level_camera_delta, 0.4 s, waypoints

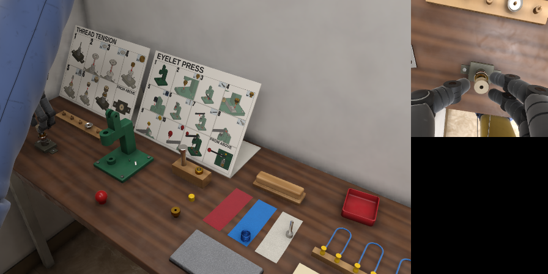R -554 665 1003, 0 100 0, 86 0 -51, 30, tips 0 -27 176, 15 25 178, -15 26 178. Base. Camera 763, 0 58 81, 100 0 0

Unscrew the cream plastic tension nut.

R502500501500594500501t500500500i500500500m500500500 B500500500
